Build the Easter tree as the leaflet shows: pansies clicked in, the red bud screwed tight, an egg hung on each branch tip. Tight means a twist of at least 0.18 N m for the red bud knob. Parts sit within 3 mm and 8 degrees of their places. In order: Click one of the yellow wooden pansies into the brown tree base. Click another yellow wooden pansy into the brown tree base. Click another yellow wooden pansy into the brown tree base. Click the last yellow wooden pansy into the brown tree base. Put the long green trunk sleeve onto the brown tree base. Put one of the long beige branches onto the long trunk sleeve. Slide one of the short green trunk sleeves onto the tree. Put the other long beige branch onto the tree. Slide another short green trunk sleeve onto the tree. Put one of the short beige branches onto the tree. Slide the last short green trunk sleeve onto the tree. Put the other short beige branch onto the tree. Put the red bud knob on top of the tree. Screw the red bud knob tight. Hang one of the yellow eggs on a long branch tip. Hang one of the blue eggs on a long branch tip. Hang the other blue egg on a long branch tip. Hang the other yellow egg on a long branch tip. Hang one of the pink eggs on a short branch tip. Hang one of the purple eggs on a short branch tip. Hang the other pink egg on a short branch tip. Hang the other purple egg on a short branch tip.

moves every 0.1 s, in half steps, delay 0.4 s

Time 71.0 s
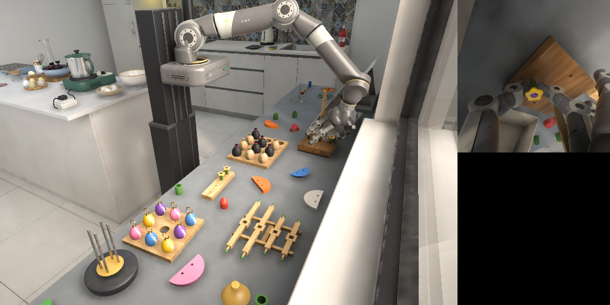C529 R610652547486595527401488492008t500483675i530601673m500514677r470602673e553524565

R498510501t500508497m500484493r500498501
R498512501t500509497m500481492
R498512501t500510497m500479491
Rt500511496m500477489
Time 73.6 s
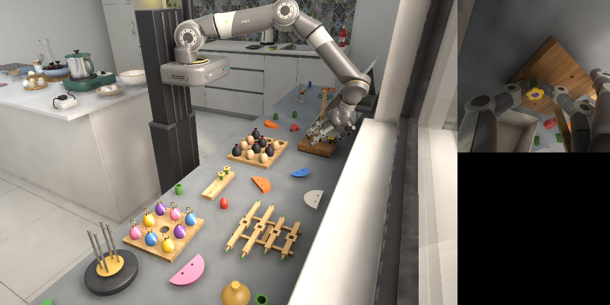C529 R610653547486595527401488492025t500477674i530606671m500525677r470605671e553524565

R500498500t500503500
R500496500t500507500i500504497
R499490498
R499484498i500504496
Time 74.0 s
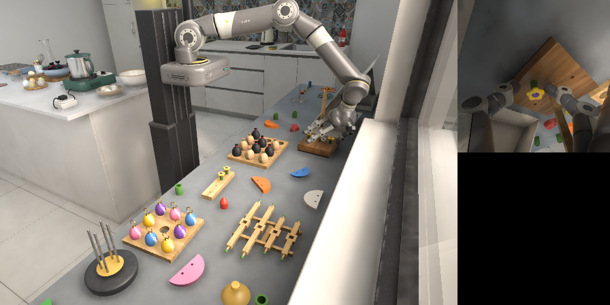C529 R610653547486595527401488493040t500464676i530623659m500527678r470622659e553524565

R499478498i500501499
R499474498503502498500
R499474498505506494500t500501500
R498478497508512491500
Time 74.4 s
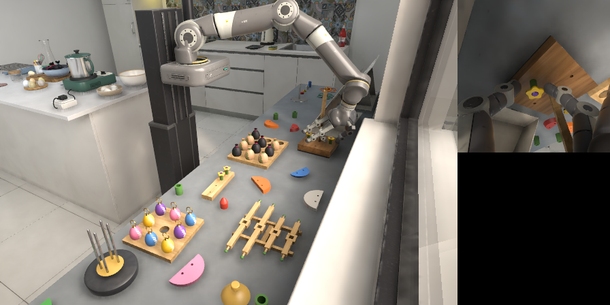C529 R610652547486595527401488493035t500469676i530624657m500527678r470625657e553522565

R497484500510512490500
R500490500509510488500
R500494500507508492500
R500496500505506496500
